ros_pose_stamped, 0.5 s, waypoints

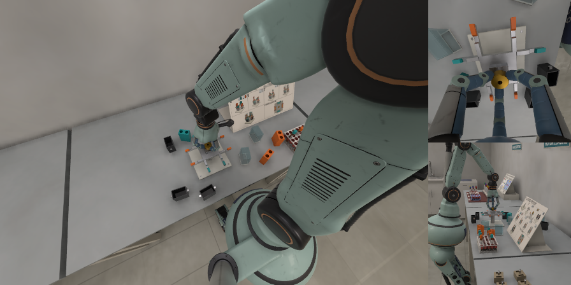R 304 85 141, 0 0 -100, -79 61 0, 25, tips 0 -20 146, 19 10 146, -18 9 146. Base. Camera 32 182 665, 45 -21 -87, -42 -91 0
pose: {position: {x: 0.3045, y: 0.0851, z: 0.1406}, orientation: {x: 0.440, y: -0.898, z: 0.000, w: 0.002}}
gripper: {position: 0.0252}
thumb: {thumb_x: 0.0000, thumb_y: -0.0203, thumb_z: 0.1462}
index: {index_x: 0.0186, index_y: 0.0104, index_z: 0.1459}
middle: {middle_x: -0.0178, middle_y: 0.0094, middle_z: 0.1457}
base: {forward: 0.0000, left: 0.0000, turn_left: 0.000}

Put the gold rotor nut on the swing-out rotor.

pose: {position: {x: 0.3044, y: 0.0849, z: 0.1402}, orientation: {x: -0.075, y: -0.997, z: -0.002, w: 0.005}}
gripper: {position: 0.0111}
thumb: {thumb_x: 0.0000, thumb_y: -0.0050, thumb_z: 0.1391}
index: {index_x: -0.0008, index_y: -0.0008, index_z: 0.1354}
middle: {middle_x: 0.0004, middle_y: -0.0016, middle_z: 0.1349}
base: {forward: -0.0001, left: 0.0000, turn_left: 0.000}
